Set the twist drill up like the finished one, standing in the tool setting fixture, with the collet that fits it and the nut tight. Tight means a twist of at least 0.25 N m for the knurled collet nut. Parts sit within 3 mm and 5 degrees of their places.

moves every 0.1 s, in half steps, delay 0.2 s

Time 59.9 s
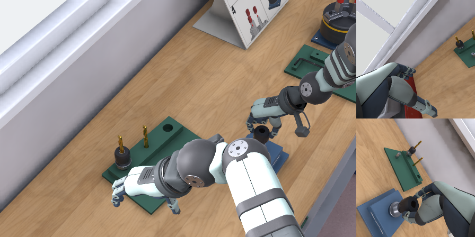C551 R546777466499600500406499533020t513516604i513560605m506537553r492536547e579671428 L485721384501600499594499466081t513510603i518411604m503411605r489410602e536667313

hold
hold
hold
R500498497t502513498
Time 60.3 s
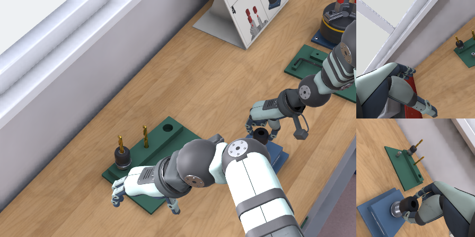C551 R545778466499600500406499533020t513516604i513560605m506537553r492536547e578672430 L485721384501600499594499466081t513510603i518411604m503411605r489410602e536667313

R502502499
R502502499
R500502497
R500502497
R500502497
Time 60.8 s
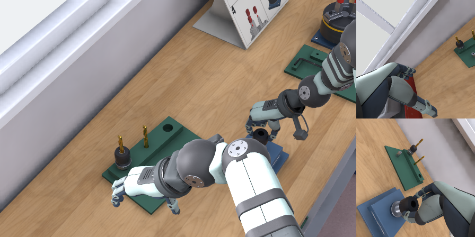C551 R545779466499600500406499533020t514516605i513560605m506537553r492536547e578672430 L485721384501600499594499466081t513510603i518411604m503411605r489410602e536667313

R500502497
R502502496
R503502498
R502502496
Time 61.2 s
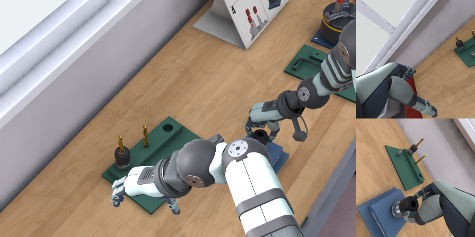C551 R545780466499600501406499533020t514516605i513560605m506537553r492536547e577673431 L485721384501600499594499466081t513510603i518411604m503411605r489410602e536667313

R500502497
R500502497
R502502499
R502502499
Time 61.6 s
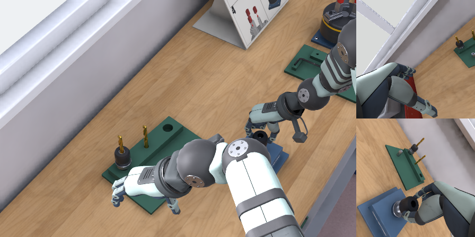C551 R545781466499600500406499533020t514516605i513560605m506537553r492536547e577673432 L485721384500600499594499466081t513510603i518411604m503411605r489410602e536667313

R502502499
R502502499
R503502498
R503504498
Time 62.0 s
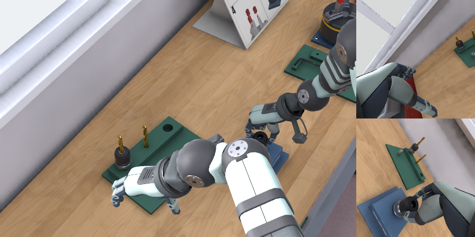C551 R545782466499600500406499533020t514516605i513560605m506537553r492536547e577674432 L485721384501600499594499466081t513510603i518411604m503411605r489410602e536667313

hold
R500502497
R500502497
R500502497
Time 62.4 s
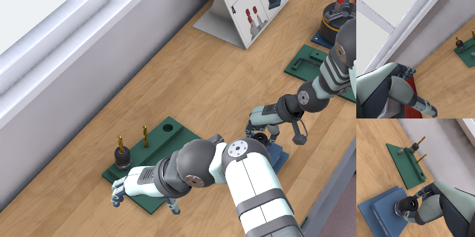C551 R545783466499600500406499533020t514516605i513560605m506537553r492536547e577675433 L485721384501600499594499466081t513510603i518411604m503411605r489410602e536667313

R502504499
R502498499
hold
hold
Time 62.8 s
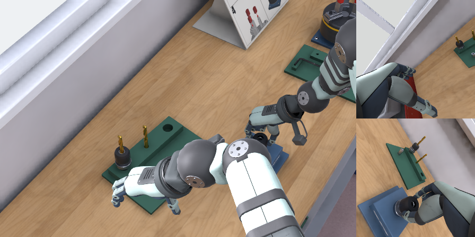C551 R545783466499600501406499533020t514516605i513560605m506537553r492536547e577675434 L485721384500600499594499466081t513510603i518411604m503411605r489410602e536667313

Rt499513498
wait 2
Rt500504499i500496499m500500501r500500501
Rt500496500i500504500m500500502
Rt499496500i502505500r500499502
Rt493497500i507503500m500500502r500499502
Rt487501500i512499500m500500502r500499502
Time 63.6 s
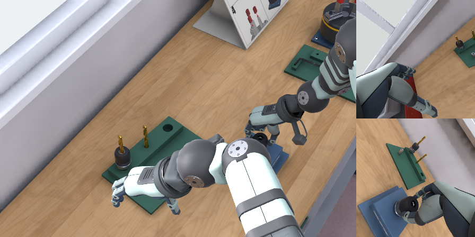C551 R545783466499600500406499533024t514513605i513562605m505537554r492536548e577675433 L485721384501600499594499466081t513510603i518411604m503411605r489410602e536667313

Rt485505500i514495500r500500502
Rt490507500i510494500m500500502
Rt497508500i503492499
Rt504511500i497490499r500500501
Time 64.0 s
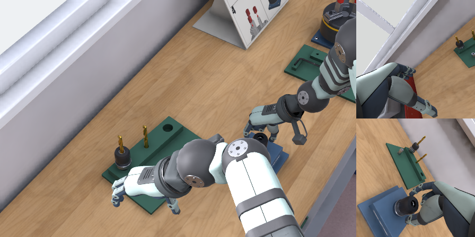C551 R545783466499600500406499533022t500514605i527561605m505537556r492535550e577675434 L485721384501600499594499466081t513510603i518411604m503411605r489410602e536667313

Rt507512499i494489498
Rt508508500m500500501
Rt509507500i494492498
Rt509506500i493492498
Rt510506499i492492498
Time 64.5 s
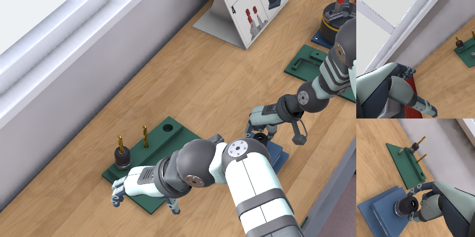C551 R545783466499600500406499533013t500521605i528556605m505537558r492535551e577675434 L485721384501600499594499466081t513510603i518411604m503411605r489410602e536667313

Rt511507498i492492497
Rt511508498i492492497
Rt511509498i493491497r500500501
Rt510510498i494490498
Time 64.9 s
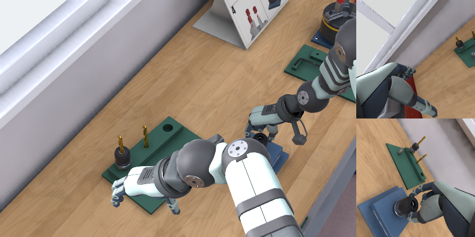C551 R545783466499600500406499533018t505518605i522559606m505537558r492535551e577675434 L485721384501600499594499466081t513510603i518411604m503411605r489410602e536667313

Rt508510498
Rt504499500i497500500
Rt502496500i498504500
Rt501495500i499504500
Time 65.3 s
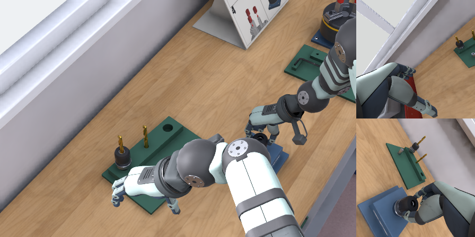C551 R545783466499600500406499533020t514516605i513560605m505537558r492535552e577675434 L485721384500600499594499466081t513510603i518411604m503411605r489410602e536667313

Rt496497500i504503500
R500498497t489500500i511500500
Rt484504500i516496500
Rt485506500i514494500
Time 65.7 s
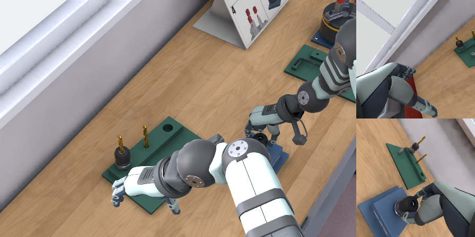C551 R545783466499600500406499533027t515512605i512564606m506537558r492535552e577675434 L485721384500600499594499466081t513510603i518411604m503411605r489410602e536667313

Rt493508500i507493500
Rt501510500i499491499
Rt507512499i495489498
Rt508508500i494491498
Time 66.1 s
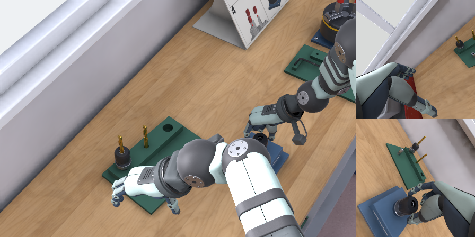C551 R545783466499600500406499533019t497516605i529559606m505537558r492535552e577675433 L485721384501600499594499466081t513510603i518411604m503411605r489410602e536667313

Rt508507500
Rt509506500i494492498
Rt510506499i494492497
Rt511507498i493493497
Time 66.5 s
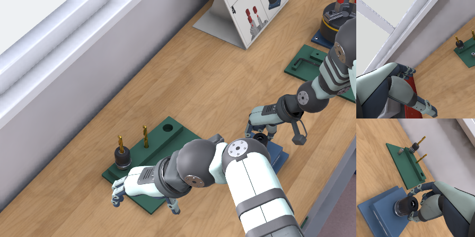C551 R545783466499600500406499533014t500520605i527556606m505537558r492535552e577675434 L485721384501600499594499466081t513510603i518411604m503411605r489410602e536667313

Rt511507498i492493497
Rt511508498i492492498
Rt511510498i493491498
Rt509511498i495490498
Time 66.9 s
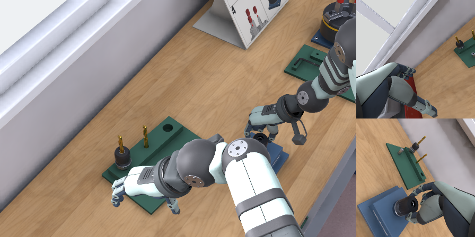C551 R545784466499600500406499533018t506517605i521559605m505537558r492535552e577675434 L485721384501600499594499466081t513510603i518411604m503411605r489410602e536667313

Rt505500500i496500500
Rt503498500i498503500
Rt502496500i499505500
Rt499497500i502504500
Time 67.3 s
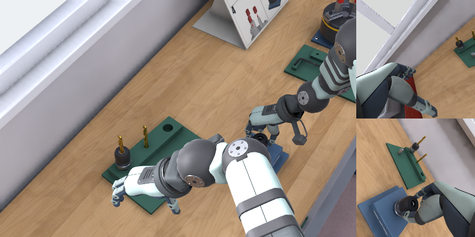C551 R545784466499600500406499533021t514515605i512560605m506537558r492535552e577675434 L485721384500600499594499466081t513510603i518411604m503411605r489410602e536667313

Rt492499500i508501500
Rt485502500i514497500
Rt483505500i515494500
Rt489507500i510493500
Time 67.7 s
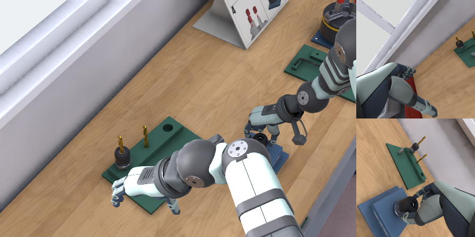C551 R545783466499600500406499533027t513511605i515565606m505537558r492535552e577675433 L485721384501600499594499466081t513510603i518411604m503411605r489410602e536667313

Rt498509500i502492499
Rt505512499i496490498
Rt507512499i494489498
Rt508507500i494491498
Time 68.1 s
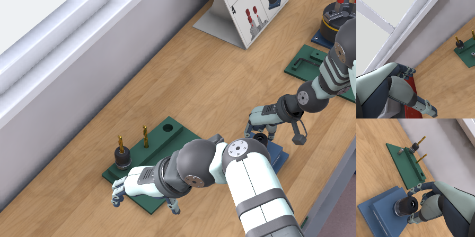C551 R545783466499600500406499533017t498518605i529557606m505537558r492535552e577675433 L485721384501600499594499466081t513510603i518411604m503411605r489410602e536667313

Rt508506500i494492498
Rt510506500i494492498
Rt511506499i493492497
Rt511507498i492492497
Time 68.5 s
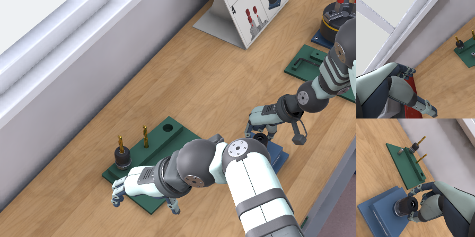C551 R545783466499600500406499533014t500520605i526556606m505537558r492535552e577675434 L485721384501600499594499466081t513510603i518411604m503411605r489410602e536667313

Rt512508498i492492497
Rt511509498i493491497
Rt510510498i494490498
Rt508511498i497490498
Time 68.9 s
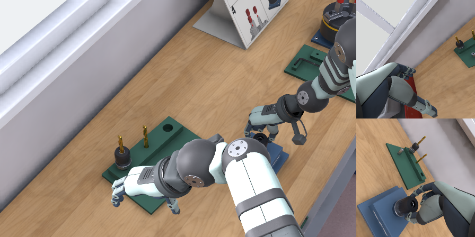C551 R545783466499600500406499533019t507517605i519559605m505537558r492535552e577675434 L485721384501600499594499466081t513510603i518411604m503411605r489410602e536667313

Rt504499500i498501500
Rt502495500i499504500
Rt501495500i500504500
Rt495497500i505503500
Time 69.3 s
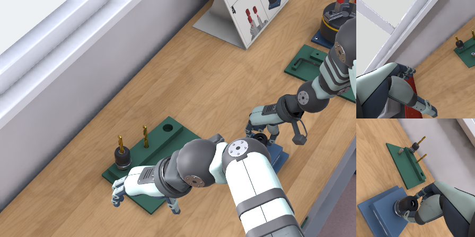C551 R545783466499600501406499533021t514515605i512560605m506537558r492535552e577675434 L485721384500600499594499466081t513510603i518411604m503411605r489410602e536667313

Rt488501500i512500500
Rt484505500i516496500
Rt487507500i513493500
Rt494508500i505492500
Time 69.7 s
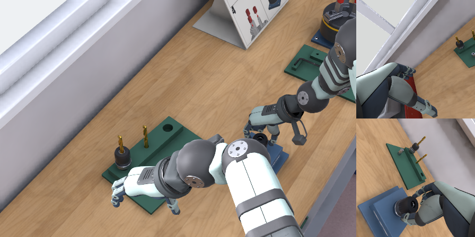C551 R545783466499600500406499533027t510511605i517564606m505537558r492535552e577675433 L485721384501600499594499466081t513510603i518411604m503411605r489410602e536667313

Rt502510500i498490499
Rt506512500i494489498
Rt508508500
Rt508507500i494492498
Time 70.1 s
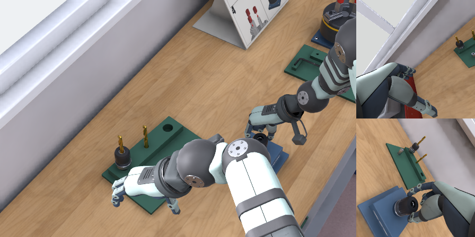C551 R545783466499600500406499533014t499520605i529556606m505537558r492535552e577675433 L485721384501600499594499466081t513510603i518411604m503411605r489410602e536667313

Rt509506499
Rt510506499i493493497
Rt511507498i492493497
Rt512508498i492493497
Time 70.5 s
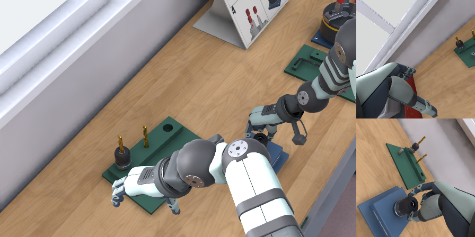C551 R545783466499600500406499533015t501520605i526556606m505537558r492535552e577675434 L485721384501600499594499466081t513510603i518411604m503411605r489410602e536667313

Rt511509498i492492498
Rt510510498i494491498
Rt508511498i496490498
Rt504500500i497500500
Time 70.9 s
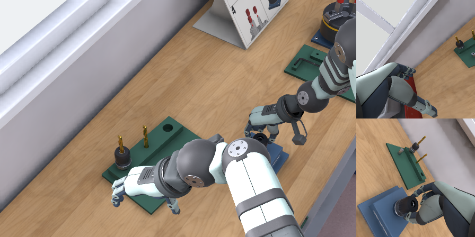C551 R545784466499600500406499533020t509516605i517559605m505537558r492535552e577675434 L485721384501600499594499466081t513510603i518411604m503411605r489410602e536667313

Rt502497500i498503500
Rt502496500i499504500
Rt498497500i503504500
Rt490499500i509501500
